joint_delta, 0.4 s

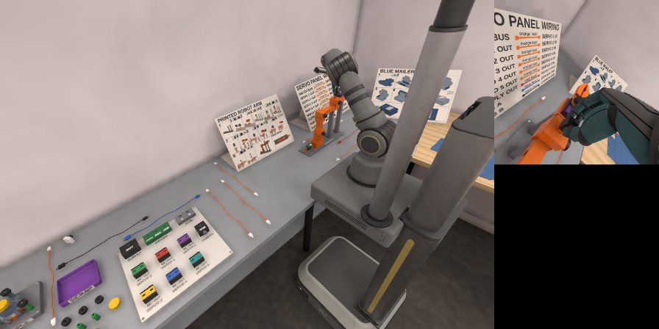R joints -1 40 -50 79 0 49 55, 468 -356 286, 1 -1 -100, 0 -100 1, 11, tips 13 27 104, 20 49 105, 5 51 105. Torso joints 585. Base. Camera -212 698 785, 66 -42 -62, -61 -79 -11

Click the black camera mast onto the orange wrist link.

R494506495502499499517489t503521492i498489495m499492496
